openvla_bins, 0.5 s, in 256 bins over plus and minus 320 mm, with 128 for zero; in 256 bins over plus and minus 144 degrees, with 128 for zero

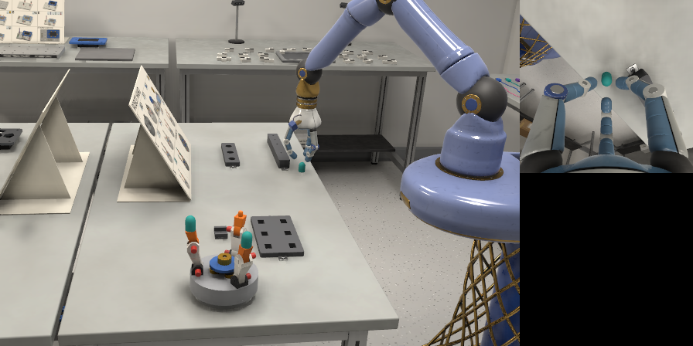R 128 -55 1815, -4 92 39, -54 -35 77, 32, tips 0 -24 147, 21 12 147, -21 12 147. Base. Camera 1526, 4 -92 -39

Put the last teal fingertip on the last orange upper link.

128 135 131 128 128 128 58 128 128 128 128 128 128 128 128 128 128 128 128
